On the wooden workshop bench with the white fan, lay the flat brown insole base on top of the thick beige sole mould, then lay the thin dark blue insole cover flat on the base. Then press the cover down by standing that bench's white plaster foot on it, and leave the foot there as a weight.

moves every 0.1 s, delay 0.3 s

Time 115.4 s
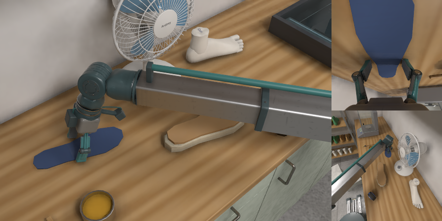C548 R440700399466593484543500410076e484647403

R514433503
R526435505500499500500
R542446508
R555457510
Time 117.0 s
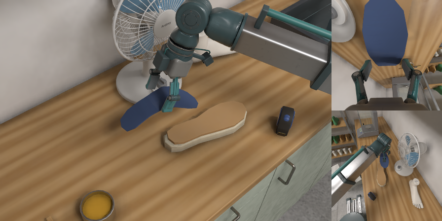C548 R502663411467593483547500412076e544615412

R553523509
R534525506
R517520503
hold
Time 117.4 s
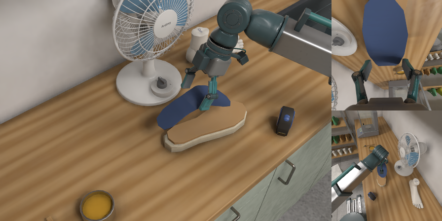C548 R524667415467592482548500412076e565620415

hold
hold
hold
R500510500
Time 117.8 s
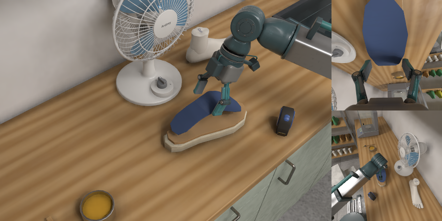C548 R528672415467593482548500413076e569624416

R500520500
R500530500
R500534500
R500536500
R500535501
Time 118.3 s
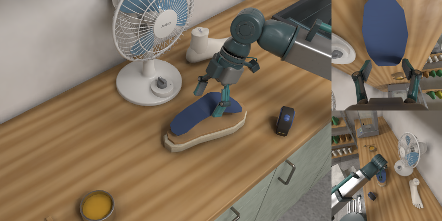C548 R528676415467593482548500413076e569628416

R500529500
R500520500
hold
hold
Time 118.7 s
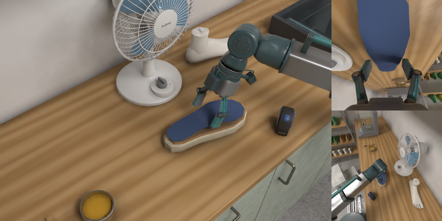C548 R528685415467593482548500413076e569635416

hold
hold
R500501500500500500519
hold
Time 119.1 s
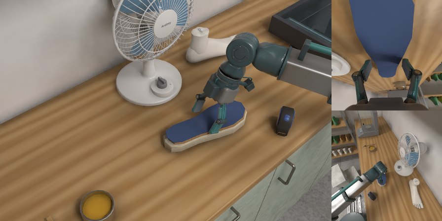C548 R528690415467593482548500413076e569640416

hold
hold
hold
hold
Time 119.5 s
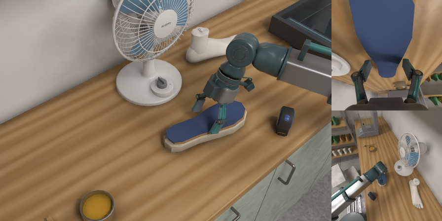C548 R528691415467593482548500413087e569640416

R501498501
R505487503
R509475507
R514464519
R518459532499500501500
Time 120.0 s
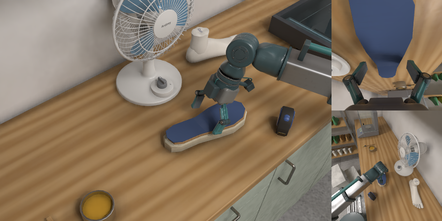C548 R528691415467593482548500413095e569640416

R519464548
R519471559499501502500
R518478566499501502500
R517483568499501502500
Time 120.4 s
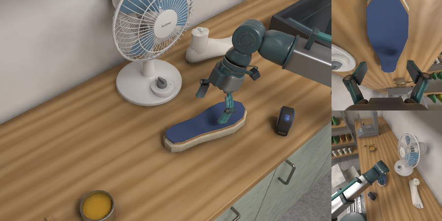C548 R532680422467592482548500412095e574630423

R517485569499501502500
R516485570499501503500
R516485570498501503500
R517485571498501503500
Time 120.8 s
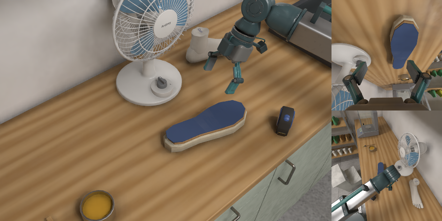C548 R538673442464591481548500412095e578625441

R517486570499501503500
R517486570499502503500
R517486570499502503500
R517486570499502503500
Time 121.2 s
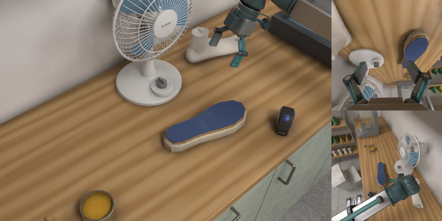C548 R542668464461590479547500412095e583621462

R516487571499501503500
R515489569
R509501563499501502500
R502514552499501502500
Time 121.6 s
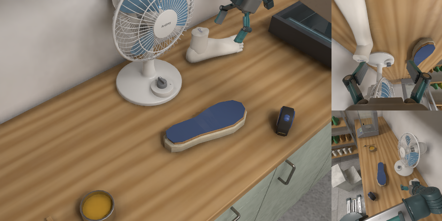C548 R547663486458588479545500411095e588618482

R495525533
R492528515
R493521504
hold
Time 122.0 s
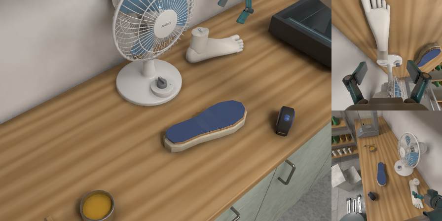C548 R550664504456587478545500411095e589620499

hold
hold
hold
R496508498
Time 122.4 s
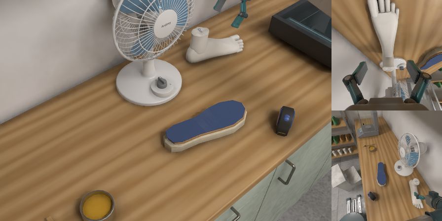C548 R548670507455587478544500410095e588625500

R492517496500499500500
R488527493
R486533492500498500500
R484536491
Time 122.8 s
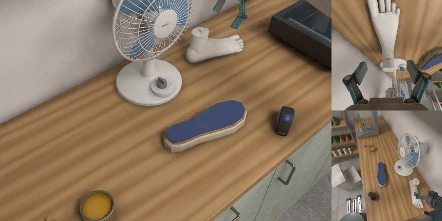C548 R547672506455587478544500410095e587626499

R484537491
R483538491
R484537492
R487530493
